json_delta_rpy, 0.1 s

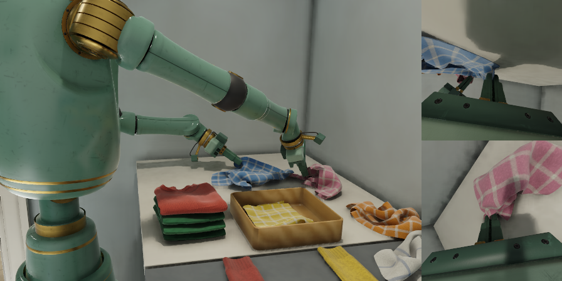R 705 -216 837, 52 2 -85, -68 -60 -43, 2. L 617 10 832, 56 -62 -55, 74 67 0, 2. Base. Camera -233 -977 1222, 58 78 -24, 81 -59 1

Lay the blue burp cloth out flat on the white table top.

{"right": {"position": {"x": 0.2, "y": 0.5, "z": 0.1}, "grip": 0.16}, "left": {"position": {"x": 0.4, "y": -0.1, "z": -0.6}, "rotation": {"roll": 0.0, "pitch": -0.2, "yaw": 0.0}, "grip": 0.15}}
